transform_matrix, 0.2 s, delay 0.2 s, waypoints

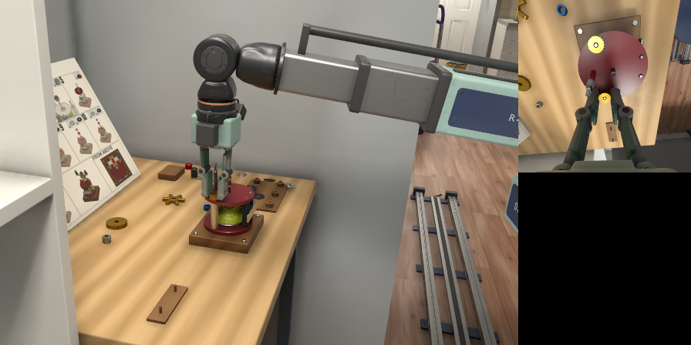R 705 20 105, 0 1 -100, -97 23 0, 17. Base. Camera 557 847 466, 8 -93 -36, -99 -10 4
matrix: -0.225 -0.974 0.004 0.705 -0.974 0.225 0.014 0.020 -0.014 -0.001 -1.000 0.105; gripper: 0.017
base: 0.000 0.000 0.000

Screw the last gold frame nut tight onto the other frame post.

matrix: -0.939 -0.344 0.014 0.704 -0.344 0.939 0.004 0.021 -0.014 -0.001 -1.000 0.105; gripper: 0.031
base: 0.000 -0.001 0.000
